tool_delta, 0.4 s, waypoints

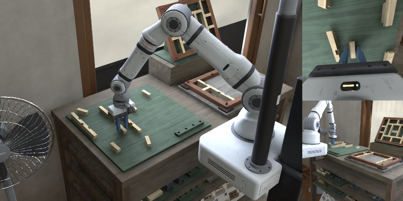R -116 958 1257, 0 100 0, -81 0 -59, 26. Camera 996, 1 54 84, 100 -1 0

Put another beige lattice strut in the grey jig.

R500501509500500500500
